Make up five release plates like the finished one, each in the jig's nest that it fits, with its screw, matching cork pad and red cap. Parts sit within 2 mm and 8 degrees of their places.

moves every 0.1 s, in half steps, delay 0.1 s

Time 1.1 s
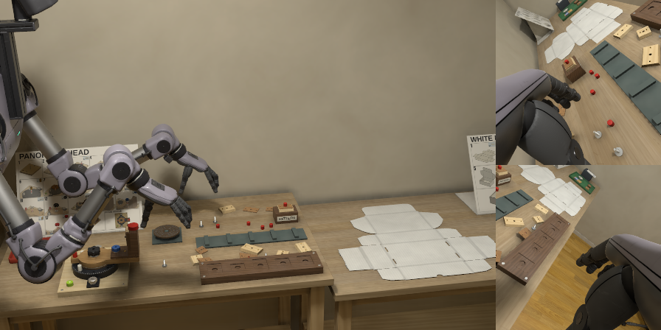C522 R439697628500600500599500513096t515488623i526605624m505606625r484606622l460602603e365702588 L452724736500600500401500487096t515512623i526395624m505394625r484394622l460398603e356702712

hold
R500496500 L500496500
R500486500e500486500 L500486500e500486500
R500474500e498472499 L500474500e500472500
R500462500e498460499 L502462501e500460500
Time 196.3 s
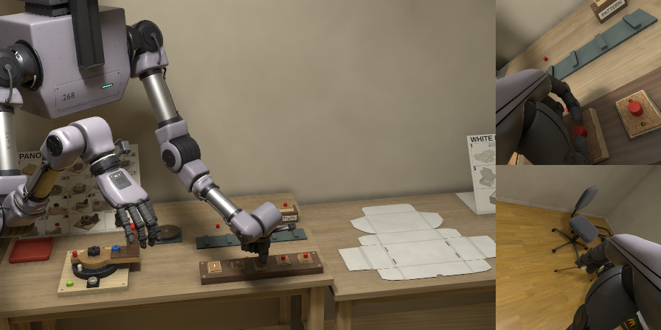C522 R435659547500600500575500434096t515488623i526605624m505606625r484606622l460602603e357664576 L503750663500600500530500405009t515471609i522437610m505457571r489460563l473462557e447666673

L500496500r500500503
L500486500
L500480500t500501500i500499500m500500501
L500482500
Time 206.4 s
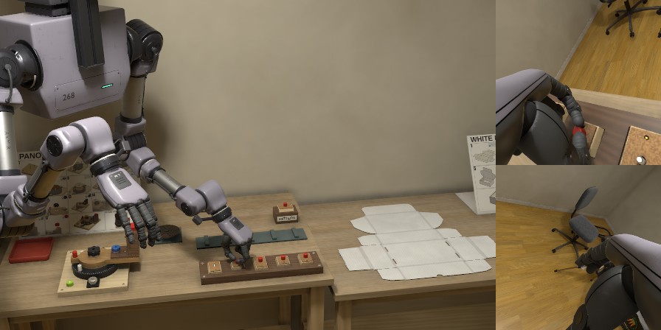C522 R435659547500600500575500434096t515488623i526605624m505606625r484606622l460602603e357664576 L486749660500600500416500554001t516466609i522444610m505455563r488457556l472459550e401672712

Li500498500
Lt500504500i500497500
Lt500505500i501493500m500501503r500501503l500501502
Lt500503500m500501507r500501505l500501504
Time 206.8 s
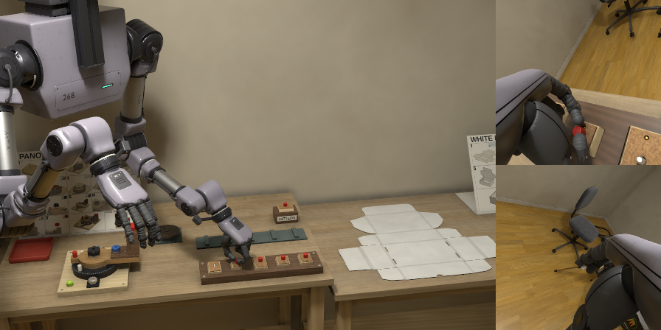C522 R435659547500600500575500434096t515488623i526605624m505606625r484606622l460602603e357664576 L486749660500600500416500554005t516469609i522441610m505455563r488457556l472459550e401672713

Lt500501500m500501508r500501505l500501504
L500498500i500499500m500500506r500501506l500501505
L500490500m500500504r500501505l500501504
L500482500t500500499m500500503r500501504l500501504
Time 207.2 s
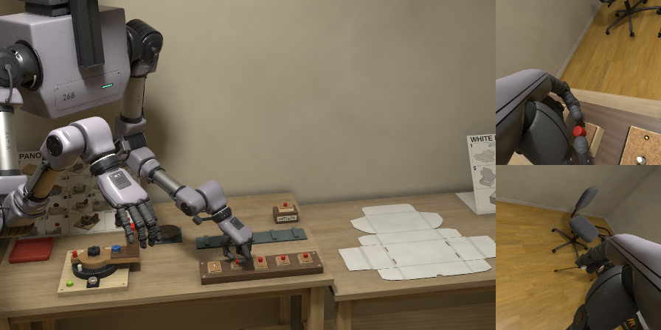C522 R435659547500600500575500434096t515488623i526605624m505606625r484606622l460602603e357664576 L486749660500600500416500554009t516471609i522436610m505457571r489459563l473461556e401672713

L500482500l500501502
L500486500500498500500i500499500
L503492507500488500500
L507498519500474500500l500500501
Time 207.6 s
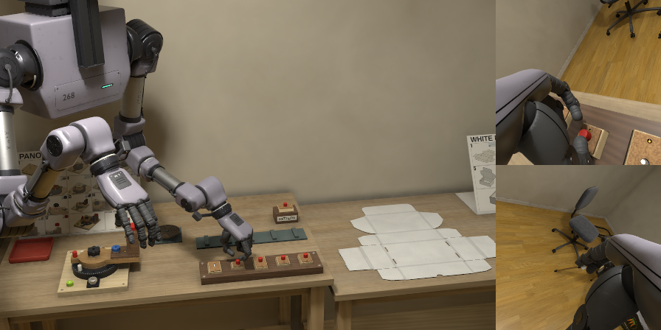C522 R435659547500600500575500434096t515488623i526605624m505606625r484606622l460602603e357664576 L486745660500600500415500552010t516471608i522436610m505457574r489460566l473462559e400671713

L512502533500464500500
L518502544500458500500
L521504553500456500500
L521510557500456500500
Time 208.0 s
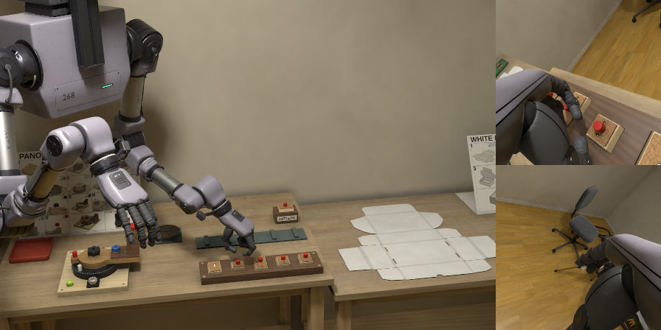C522 R435659547500600500575500434096t515488623i526605624m505606625r484606622l460602603e357664576 L489746668500600499404500527010t516471608i522436610m505457574r489460566l473462560e401671716

L518518551503456499500
L515526540503458499500
L511524523500466500500
L507518516500474500500
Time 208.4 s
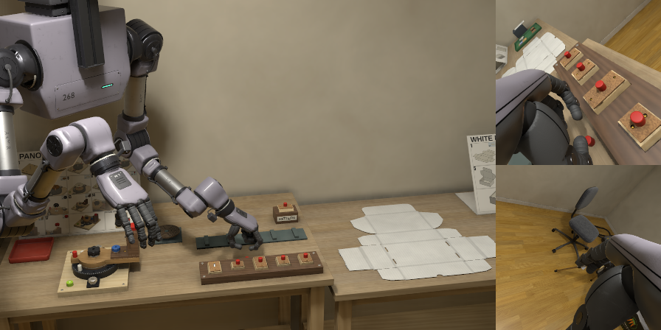C522 R435659547500600500575500434096t515488623i526605624m505606625r484606622l460602603e357664576 L492750678500600500400500497010t516471608i522436610m505457574r489460566l473462560e405671717

L505510508501484498500
hold
hold
hold
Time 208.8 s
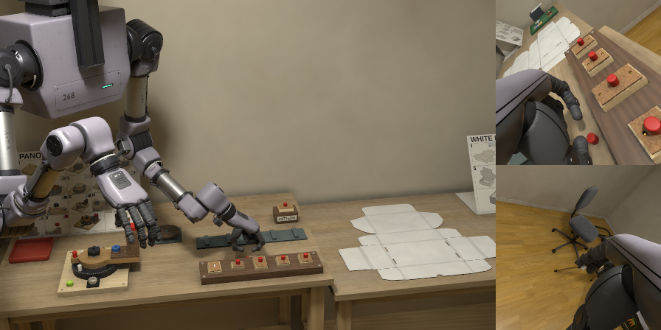C522 R435659547500600500575500434096t515488623i526605624m505606625r484606622l460602603e357664576 L493752679500600500401500487010t516471608i522436610m505457574r489460566l473462560e405672716

L498514499
L497526498
L498528499
L500524500t500499500i500502499
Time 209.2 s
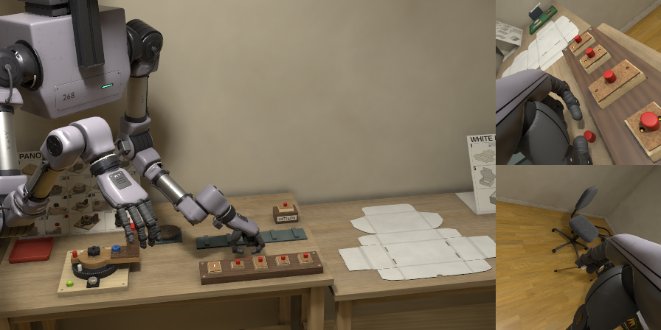C522 R435659547500600500575500434096t515488623i526605624m505606625r484606622l460602603e357664576 L493755679500600500401500487010t516471608i522436610m505457574r489460566l473462560e407672715

L502516501t500495500i500506499
L502512501
Li500505500
Lt500498500i500504500
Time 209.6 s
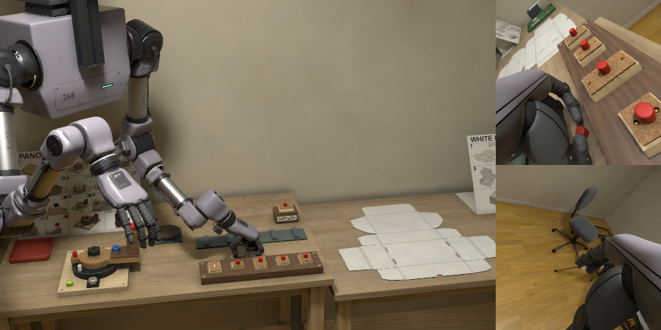C522 R435659547500600500575500434096t515488623i526605624m505606625r484606622l460602603e357664576 L493759679500600500401500487003t516467608i522441609m505457574r489460566l473462560e408673714

Li500504500
Lt500502500i500501500
Lt500499498i500502498m500500499r500500499l500500499
Lt501495497i500504497m500500497r500500497l500500497
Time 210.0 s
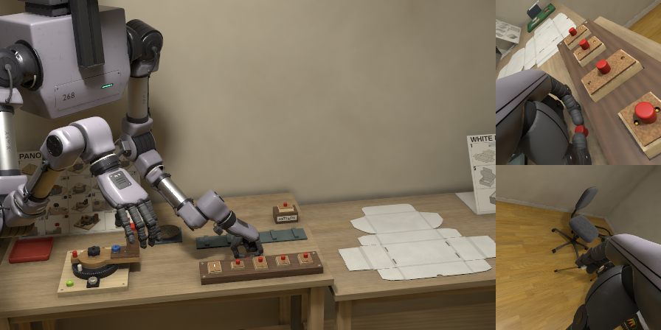C522 R435659547500600500575500434096t515488623i526605624m505606625r484606622l460602603e357664576 L493758679500600500401500487002t516467608i522443610m505457574r489460566l473462560e408673714

L498492499
L498482499t501496499i500503499m500500497r500500497l500500497
L500470500i500504499m500500497r500500497l500500498
L498458499499502502500t501495499i500505498m500500497l500500498
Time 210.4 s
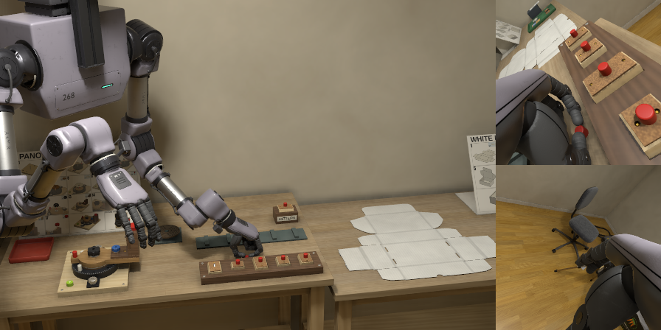C522 R435659547500600500575500434096t515488623i526605624m505606625r484606622l460602603e357664576 L493756679500600500401500487001t516466607i522444609m505457570r489460562l473462556e406672715

L493444493499518502500t501494498i500506497m500500497r500500497l500500498
L485440486500536500500t501493498m500500497l500500498
L472454476501552498500i500506497m500500497r500499497l500499498
L462474467500560500500m500500497l500499498
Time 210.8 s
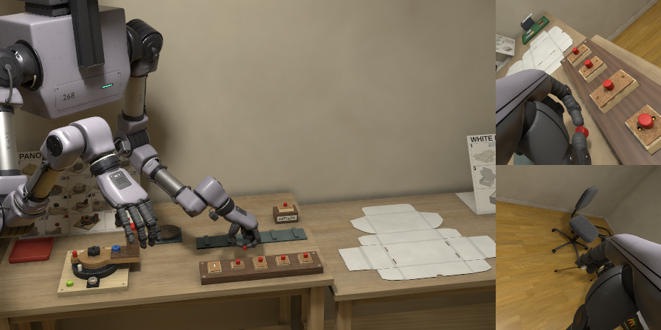C522 R435659547500600500575500434096t515488623i526605624m505606625r484606622l460602603e357664576 L491745677500600500400500505001t516466608i522444609m505457566r489460559l473462554e400670720

L449488457499564502500t501493497m500499498l500499498
L445496452500562500500m500499498r500499499
L441500447500564500500
L441500447499564502500m500499499r500499499l500499499
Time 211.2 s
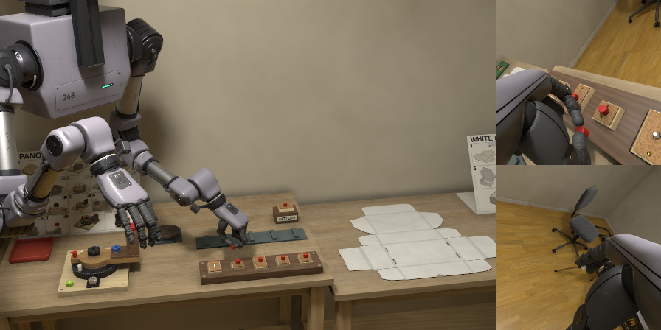C522 R435659547500600500575500434096t515488623i526605624m505606625r484606622l460602603e357664576 L480742668501600501413500549001t515466608i522444610m505456563r488458557l472461552e393668719

L453500455499564502500
L462502463499560502500
L475506475497552501500
L485512486499538502500
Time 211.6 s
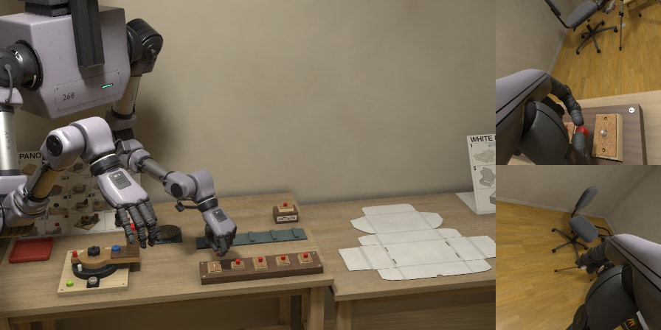C522 R435659547500600500575500434096t515488623i526605624m505606625r484606622l460602603e357664576 L470742659501600501442500582001t515466608i522444610m505455563r488458556l472460551e392668718

L494510494499522502500
Lt501494497
Lt501496498i500504498
Lt501497499m500501502r500500502l500500501
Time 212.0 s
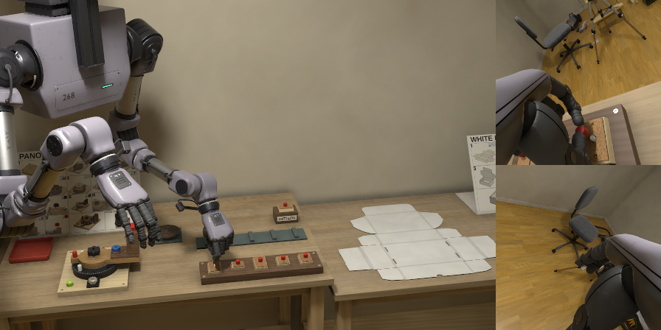C522 R435659547500600500575500434096t515488623i526605624m505606625r484606622l460602603e357664576 L469744658501600500454500589001t515466608i522444610m505455563r488458556l472460551e395669719

Lm500501503l500501502
Lm500501503r500501502
L498506499r500501502l500501502
L498518499
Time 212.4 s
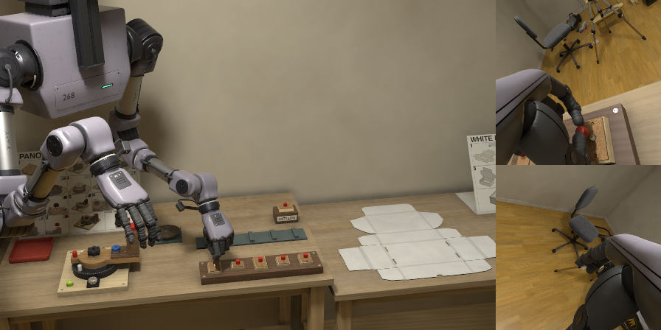C522 R435659547500600500575500434096t515488623i526605624m505606625r484606622l460602603e357664576 L469744658500600500454500589001t516466609i522444610m505456566r488458558l473461553e395669719

L497522501
L499514502
L500508500
L501506498
